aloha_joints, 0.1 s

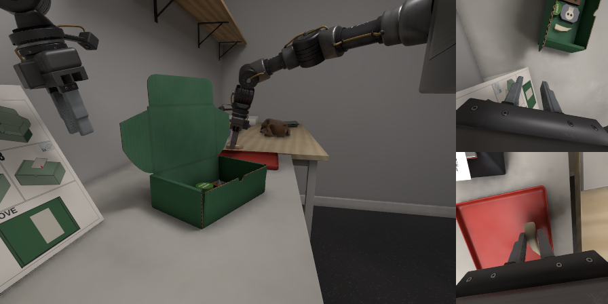R joints 87 24 -123 44 -51 22 -81, 703 -365 848, 17 9 -98, 37 -93 -2, 23. L joints 104 20 -131 51 -62 48 -152, 664 285 995, -7 -26 -96, -99 16 3, 36. Torso joints 759. Base. Camera 225 539 1052, 47 -85 -22, -87 -49 1
[1.821, 0.348, -2.286, 0.895, -1.087, 0.832, -2.648, 0.33, 1.524, 0.425, -2.151, 0.768, -0.890, 0.385, -1.416, 0.21, 0.759, 0.000, 0.000, 0.000]

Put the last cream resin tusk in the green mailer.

[1.822, 0.349, -2.284, 0.898, -1.088, 0.829, -2.647, 0.33, 1.607, 0.527, -2.065, 1.047, -0.964, 0.246, -1.301, 0.16, 0.758, 0.000, 0.000, 0.000]
